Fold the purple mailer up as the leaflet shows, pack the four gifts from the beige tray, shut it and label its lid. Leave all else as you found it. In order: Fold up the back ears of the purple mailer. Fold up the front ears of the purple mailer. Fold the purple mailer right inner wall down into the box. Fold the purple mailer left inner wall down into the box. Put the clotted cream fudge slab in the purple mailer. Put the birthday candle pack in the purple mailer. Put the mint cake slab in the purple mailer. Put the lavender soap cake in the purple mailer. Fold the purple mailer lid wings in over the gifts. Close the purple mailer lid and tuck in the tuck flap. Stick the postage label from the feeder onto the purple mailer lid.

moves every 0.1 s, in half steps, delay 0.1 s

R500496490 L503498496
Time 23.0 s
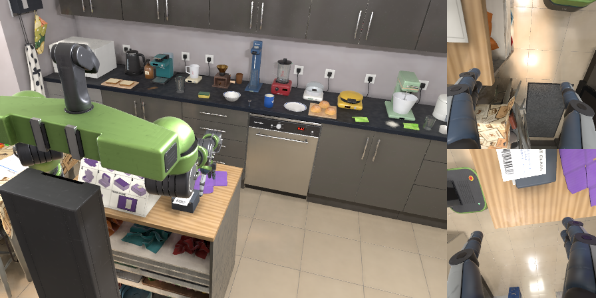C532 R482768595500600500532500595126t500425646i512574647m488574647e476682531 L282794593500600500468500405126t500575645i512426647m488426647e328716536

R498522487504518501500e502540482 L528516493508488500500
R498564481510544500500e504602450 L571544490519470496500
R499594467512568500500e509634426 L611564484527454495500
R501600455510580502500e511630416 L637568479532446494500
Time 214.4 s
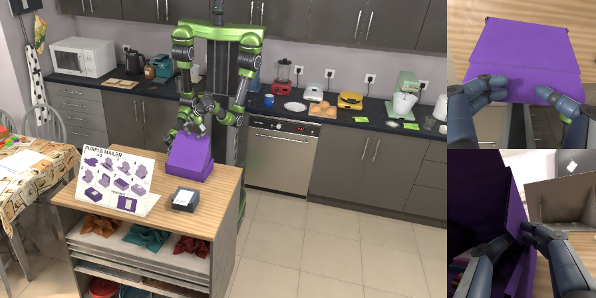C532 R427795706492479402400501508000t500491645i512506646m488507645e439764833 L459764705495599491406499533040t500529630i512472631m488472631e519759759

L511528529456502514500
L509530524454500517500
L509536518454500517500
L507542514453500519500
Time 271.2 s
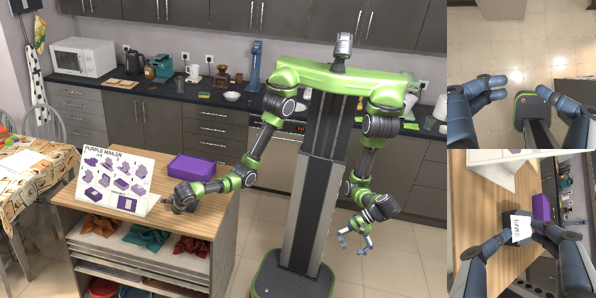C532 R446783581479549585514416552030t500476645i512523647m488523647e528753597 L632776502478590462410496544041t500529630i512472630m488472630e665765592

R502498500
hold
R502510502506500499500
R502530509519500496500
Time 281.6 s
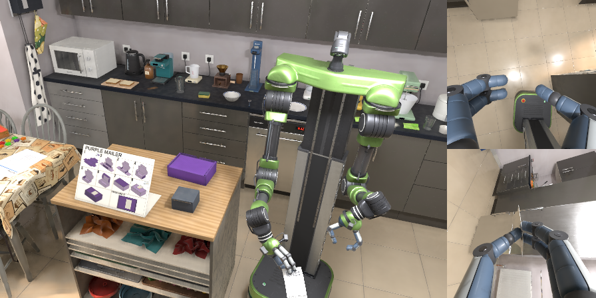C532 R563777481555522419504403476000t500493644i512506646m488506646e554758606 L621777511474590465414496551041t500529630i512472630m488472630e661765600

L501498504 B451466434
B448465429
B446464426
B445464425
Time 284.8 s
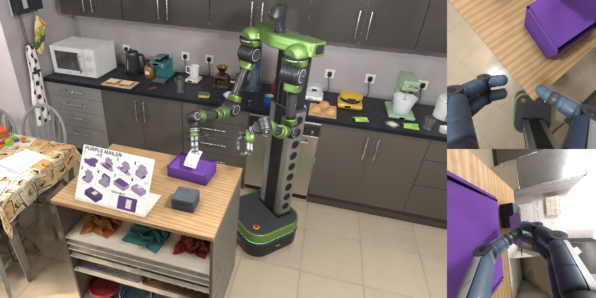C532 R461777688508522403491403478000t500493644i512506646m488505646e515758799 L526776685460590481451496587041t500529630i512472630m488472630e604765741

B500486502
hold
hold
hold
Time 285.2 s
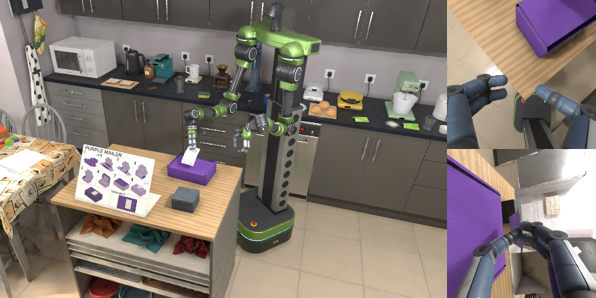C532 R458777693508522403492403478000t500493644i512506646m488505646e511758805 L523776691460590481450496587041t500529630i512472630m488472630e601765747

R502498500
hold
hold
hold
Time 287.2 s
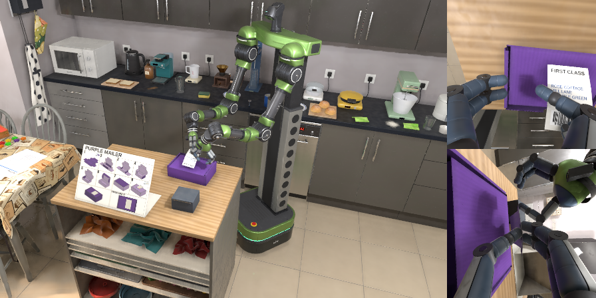C532 R459781694509522403492403477000t500493644i512506646m488505646e513759807 L474787672500600500406500535041t500529630i512472630m488472630e559756713

hold
hold
R502508502 L480502506
R504518503504500499500 L459506512
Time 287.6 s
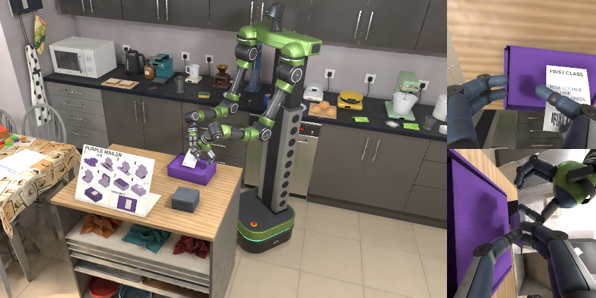C532 R459781694509522403492403477000t500493644i512506646m488505646e513759807 L474787672500600500406500535041t500529630i512472630m488472630e559756713

R503526505511502496500 L442508517
R503528505518502493500 L437508518
R501526504524500491500 L437508518500502500500
R502524502529500489500 L439512518
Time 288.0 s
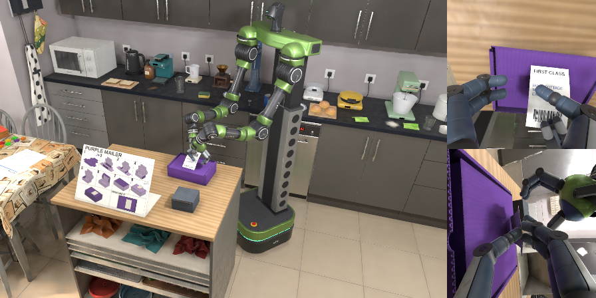C532 R459785695509527404490404472000t500493645i512506646m488505646e512758806 L466789674500600500406500535041t500529630i512472630m488472630e554753713

R502520502527500489500 L445524519
R502514500522500492500 L455536519
L470548516
L483554511
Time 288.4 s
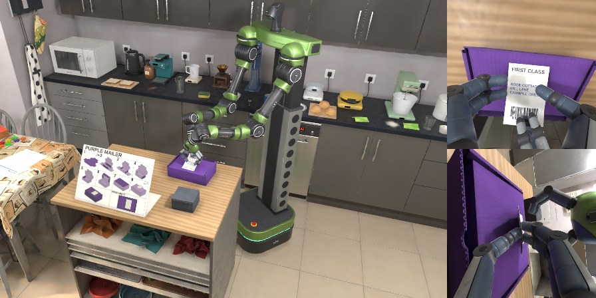C532 R459790695511540409484410459000t500493645i512506646m488505646e509756802 L456793677501600501406500535041t500529630i512472630m488472630e548749712

L494550507
L499538504
L502522502
hold
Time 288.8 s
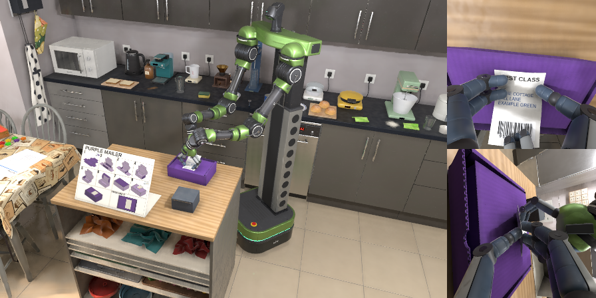C532 R459790695511542410484412456000t500493645i512506646m488505646e509755801 L453800678500600500407500535040t500529629i512472630m488472630e547749712

hold
Li500500501
Lt500502502
hold
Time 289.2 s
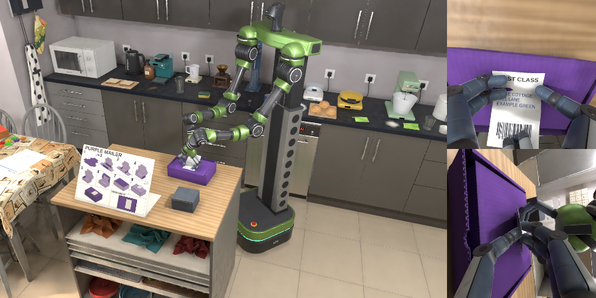C532 R459790695511542410484412456000t500493645i512506646m488505646e509755801 L453801678499600500407499536039t500528628i512472630m488472630e547749712

R502498502t500505498i500496498m500495498 Lt500502503
Rt500501500i500499500m500499500
Rt500498500i500502500m500502500
Rt500497500i500503500m500503500 Lt500503503
Rt500496500i500504500m500504500 Li500501501
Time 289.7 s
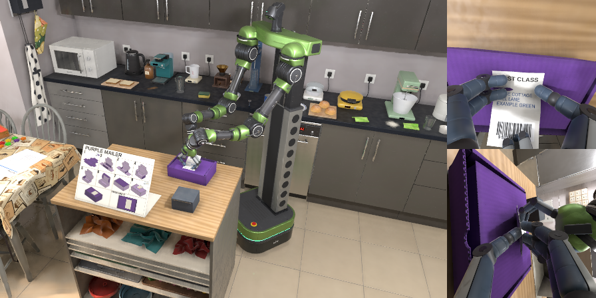C532 R459790695511542410484412456000t500491645i512507646m488506646e509755801 L453800678499600500407499536039t500528629i512472630m488472630e547749712

Rt500492500i500507500m500508500 Lt500504503
Rt500492500i500507500m500507500
Rt500492500m500506500 Lt500504503i500500501
Rt500494500
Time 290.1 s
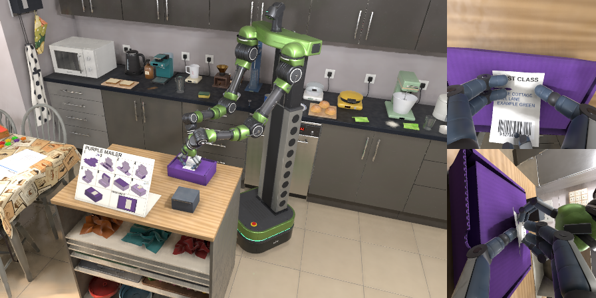C532 R459790695511542410484411456012t500484645i512513646m488513646e509755801 L453800678498600500407499536039t500528629i512472631m488472630e547749712

hold
Lt500505503
Rt500499501i500501501
R502500502t500500501 Lt500505504
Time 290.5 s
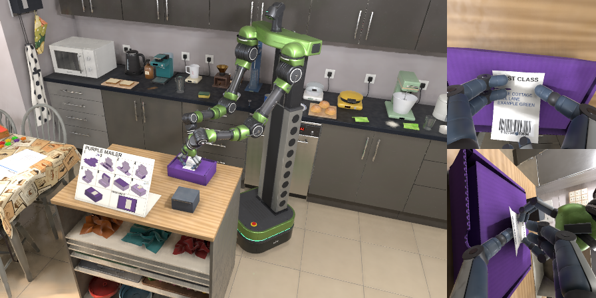C532 R459790695511542410484412456019t500479645i512515646m488516646e509755801 L453800678498600500407499536039t500528629i512472631m488472630e547749712

R505500507t500501501
R506500511 Lt500506504
R509500516t500502500
R511498525t500503499 Li500499501
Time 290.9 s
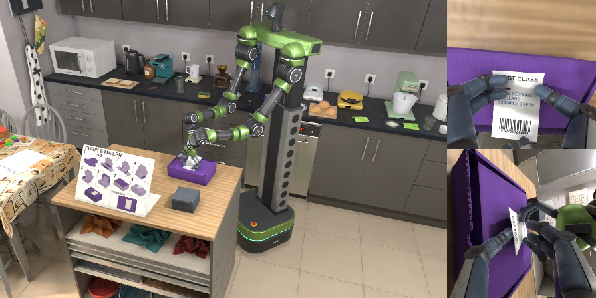C532 R460790696511542410484411456020t500479646i512516647m488516646e509756802 L453800678498600500407498536039t500528629i512472631m488472630e547749712

R514494533t500504499
R514494533 Lt500506503i500499500
Rt500503499
Lm500500501
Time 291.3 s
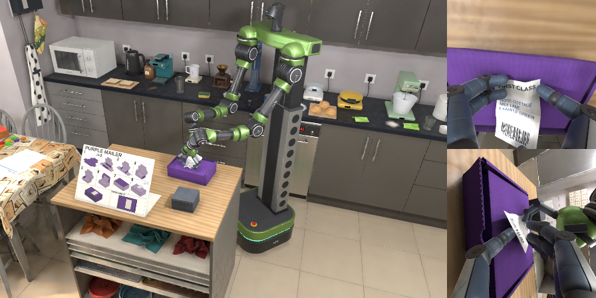C532 R461790700511542410484411456017t500482646i512516647m488516646e512758805 L453800678498600500407498536042t500531630i512472631m488472630e547749712

Lt500503502
Li500500499
Lt500502502
hold
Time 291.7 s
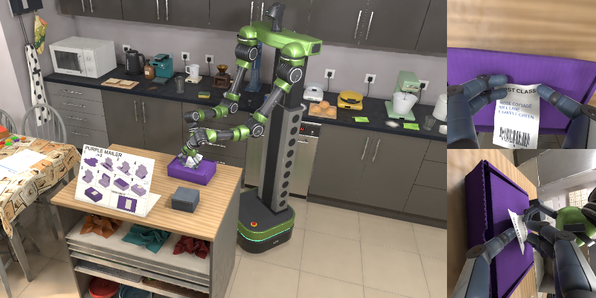C532 R462789701511542410484412456015t500483645i512516647m488516646e512758806 L453800678498600500407498536042t500531630i512472631m488472631e547749712

Ri500494500m500495500 L506502501t500502502
L506480501t500501501
Ri500494500m500495500 L508458500
Ri500494499m500495500 L507438497t500499500
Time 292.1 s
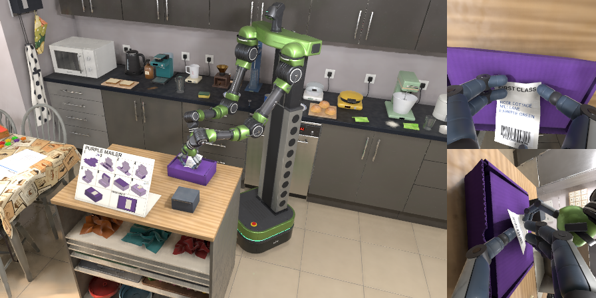C532 R461790701511542410484412456011t500483645i512512647m488512647e512758806 L454799678499600500406499535043t500532631i512472630m488472631e547749712

R504492503491500502500i500494500m500495500 L509436496t500498499
R502482500478500508500i500494500m500495500 L509448496t500497498
R498476491467500512500i500499500m500497500 L507466497
R492474478464500515500t500503499i500499499m500499499 L504482499
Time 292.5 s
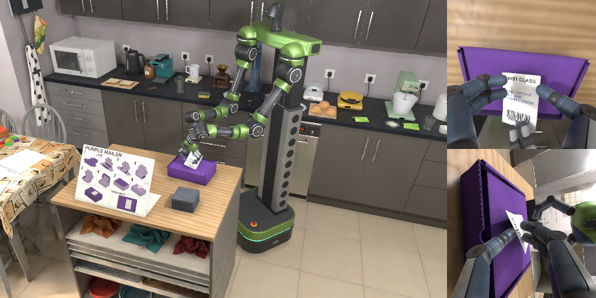C532 R461788701511536407486408462005t500483645i512506647m488507647e513759807 L455790677500600500406500535041t500530630i512472630m488472631e547749712

R488480471471500512500t500507498i500497498m500497498
R488488471482500507500t500508497i500496497m500496497
R492492478t500503499i500498499m500498499
R498496487
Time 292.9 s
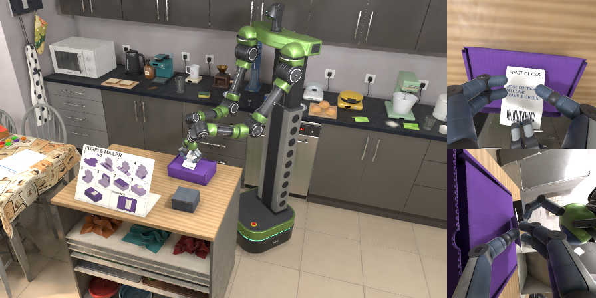C532 R459785696509523403492403477000t500489644i512503645m488504645e514759808 L455789677500600500406500535040t500529629i512472630m488472631e546748711

R501498496
Rt500501500i500498500
hold
Rt500502500
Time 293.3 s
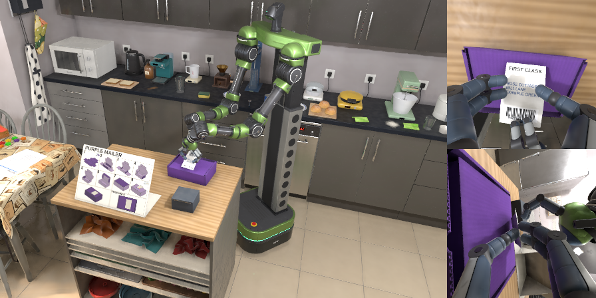C532 R459784695509522403492403477000t500488644i512503645m488505645e513759807 L455788677500600500406500535040t500529629i512472630m488472631e546748711

R502500502m500498499 L500500500t500496500i500504500m500505499
R503506505509500496500t500503499i500498499 L498508500t500488500i500512500m500512499
R503514507520500494500t500503499m500497500 L495518497t500488500m500512500
R503520507529500489500i500497499 L493526496t500489500i500512500m500512500
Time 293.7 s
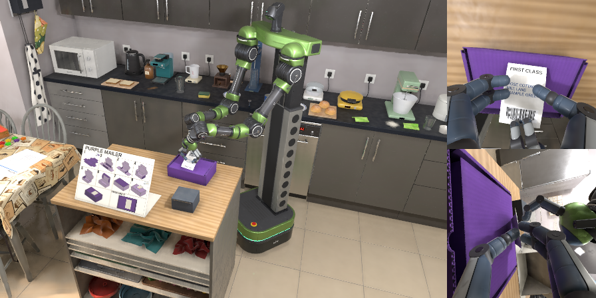C532 R459785695509524403490404475000t500489644i512503646m488505645e513759807 L454789677500600500406500535027t500522630i512478630m488478630e546748711

R503522507531500490500t500503499 L493528494t500498499i500501500m500501500
R503518505527500489500t500504499m500497499 L495524497t500496498i500503499m500503499
R504512503520500492500i500496498m500496498 L496518497t500499500i500501500m500501500
R504506503t500505498 L498510500t500497499i500503499m500503499
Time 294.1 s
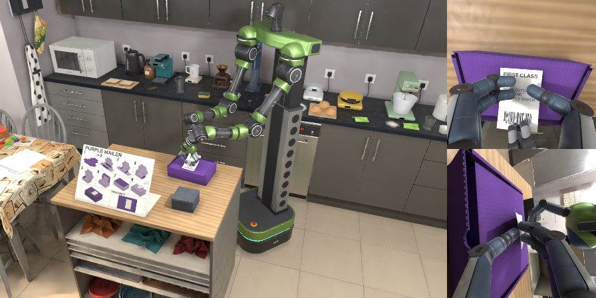C532 R459789696511539409485410460000t500489644i512503646m488504646e510757803 L453794676500600500406500535014t500515628i512484630m488484630e545748711

R504504503506500499500 Lt500496499i500503499m500504499
R502500502t500505498 Lt500501500i500500501m500500501
Lt500499500i500501500m500501500
Rt500505498m500496498 Lt500501502i500501501m500500501
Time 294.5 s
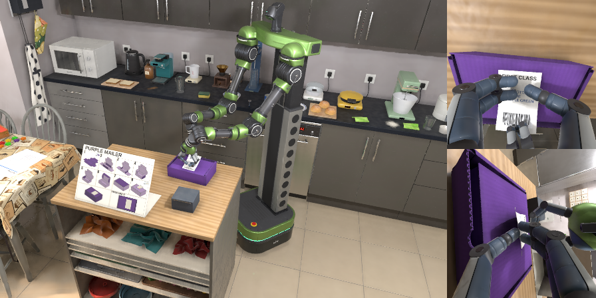C532 R460790696511542410484412456000t500489644i512503646m488504646e510756802 L453795676500600500406500535010t500513628i512486630m488487630e545747711

Ri500496498 Lt500499501i500501500m500501500
Rt500506498 L505504505t500497499i500502499m500503499
Ri500495498 L512516513t500500501i500501500m500501500
Rm500495498 L515526515
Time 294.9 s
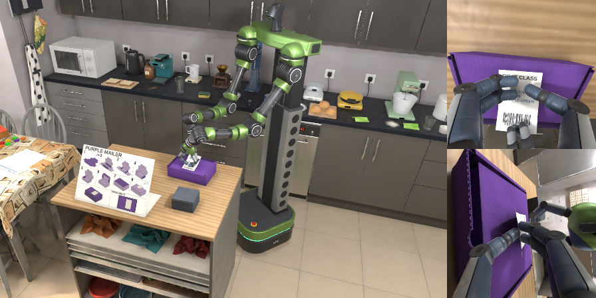C532 R459790696511543410484412456000t500489644i512503646m488504646e509756802 L453795676500600500406500535007t500512629i512487630m488488630e545747711

L513528515t500502501i500500501m500499501
L508526510
L505526507
L501522504
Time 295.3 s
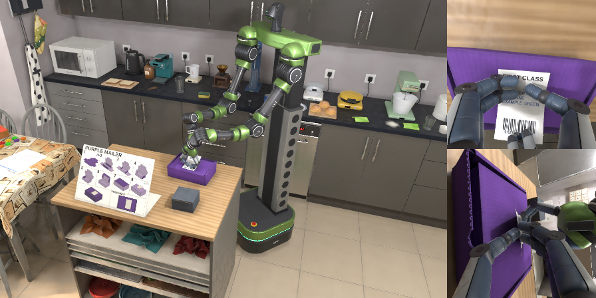C532 R460790696511543410484412456000t500489644i512503646m488503646e509756802 L455800678500600500407500535009t500513629i512488631m488488631e547749712

L504518503
hold
Lt500502502
L504508501t500502503m500499501
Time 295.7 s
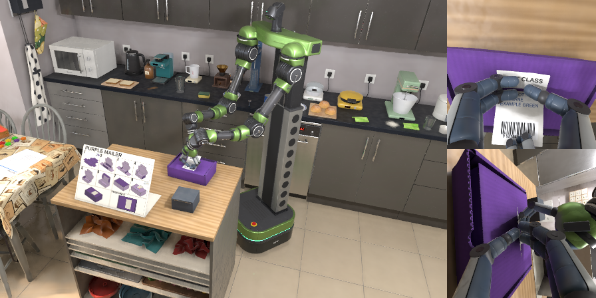C532 R460790696511543410484412456000t500489645i512503646m488503645e509756802 L454801678499600500407499536007t500512628i512488630m488488630e547749713

L504496501
L502486498t500503503
L502480492t500503503
L497484487
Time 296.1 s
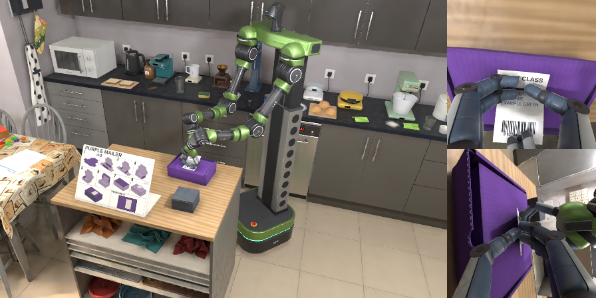C532 R460790696511543410484412456000t500489644i512503646m488503645e509756802 L454800678500600500407500536009t500513629i512488631m488488631e547749712

L495494485t500500499
L497506487t500499499
L498512491
L500516498t500499499
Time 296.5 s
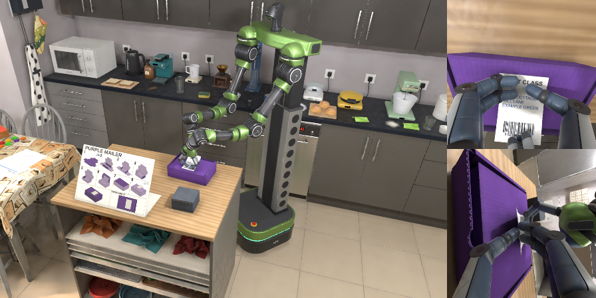C532 R459790696511543410484412456000t500489644i512503646m488503645e509756802 L454799675500600500406500535010t500514630i512488631m488487631e546748711

L502518500
L504518503
L504516501
Lt500501502
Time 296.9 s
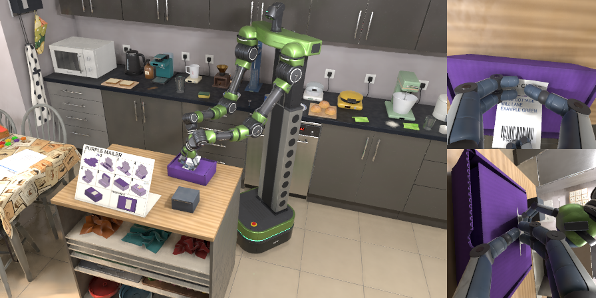C532 R460790696511542410484412456000t500489645i512503646m488503645e509756802 L453801675499600500407499535008t500512628i512488630m488487631e546748711

hold
Lt500502503
hold
Rt500507497i500494497m500497499
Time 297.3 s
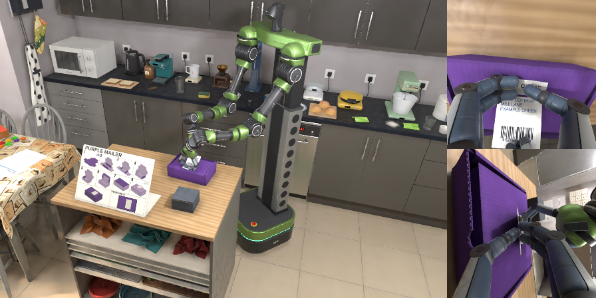C532 R460790696511542410484412456000t500489645i512503646m488503645e509756802 L453801675499600500407499536008t500512628i512488630m488487631e546748711

Lt500503504i500499501
Lt500504504m500501500
hold
Rt500505498i500495498m500497499 Lt500505504
Rt500502499i500498499m500499499
Rt500499500i500501500m500501500 Lt500506505i500499502
Rt500498500i500502500m500502500
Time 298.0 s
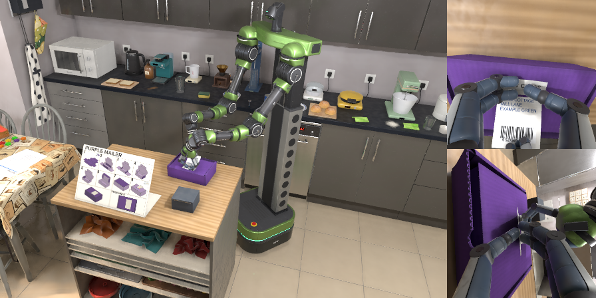C532 R460790696511542410484412456000t500489645i512503646m488503646e509756802 L453801675499600500407499536007t500512628i512488630m488488630e546748711

Rt500497500i500504500m500504500 Lm500499500
Rt500496500i500505500m500505500 Lt500507505
Rt500493500i500510500m500510500
Rt500492500i500509500m500509501 Lt500507506
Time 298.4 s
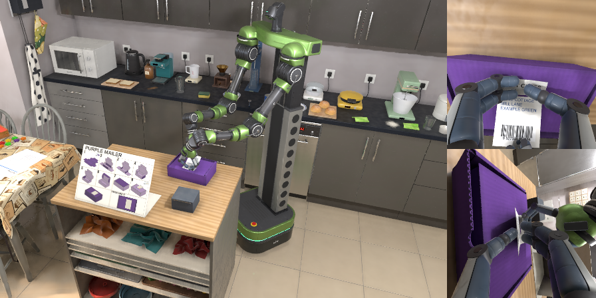C532 R460790696511542410484412456005t500485645i512507646m488507646e509756802 L453801675499600500407499536007t500512628i512488631m488487630e546748711

Rt500493500i500507501m500507501
Rt500495500m500504501 Lt500508506
hold
Ri500501500
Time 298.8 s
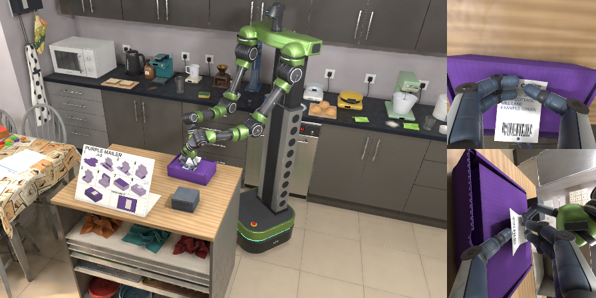C532 R460790696511542410484412456021t500476645i512515647m488515646e509756802 L453800675499600500407499536008t500512629i512488631m488487630e546748711

Rt500501500 Lt500509506i500498501
hold
Rt500502501
Rt500502501 Lt500510506
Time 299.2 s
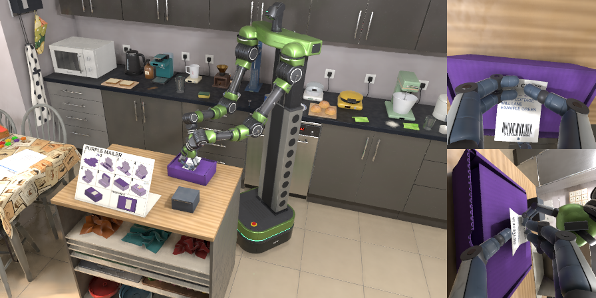C532 R460790696511542410484412456022t500477645i512516647m488515647e509756802 L453800675499600500407499536008t500512629i512488631m488487630e546748711

Rt500502501
R503500505t500502500
R504500509 Lt500510506
R506500511 Lt500511506
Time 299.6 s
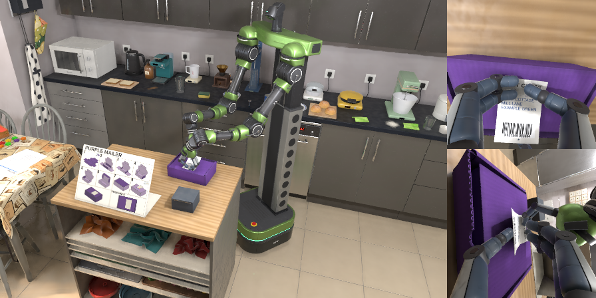C532 R460790697511542410484412456020t500479646i512516647m488515647e509756802 L453800675499600500407499536008t500512629i512487631m488487630e546748710

R505498513
R505498513t500502499
Li500499500
R504500509t500503498 Li500499500
